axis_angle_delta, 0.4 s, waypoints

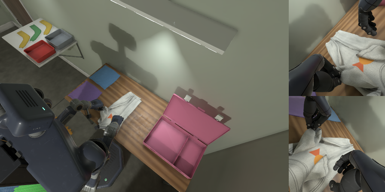R 318 -66 94, 3 0 -100, 86 51 3, 26, tips 15 27 124, 21 68 125, 4 69 125, -12 70 122, -28 72 109. L 331 115 85, 3 -1 -100, -95 31 -3, 0, tips 13 -44 124, 22 -52 126, 2 -49 125, -13 -47 122, -28 -49 109. Base. Camera 126 -399 1161, 43 25 -87, 59 -81 6

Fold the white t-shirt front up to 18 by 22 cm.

right position: 1.3 3.0 -3.9; rotation: 0.10 0.10 -0.99 5.4; gripper: 3.0; thumb: 0.0 -0.3 0.1; index: 0.0 0.1 0.1; middle: 0.0 0.1 0.1; ring: 0.0 0.0 -0.1; little: 0.0 0.0 0.0
left position: 0.0 3.9 -1.2; rotation: -0.01 0.02 1.00 3.8; thumb: 0.7 -3.4 -1.9; index: -0.3 2.3 -1.1; middle: 0.3 0.9 -0.5; ring: 0.0 -0.1 0.0; little: 0.0 0.0 0.0
base: 0.0 0.0 0.0
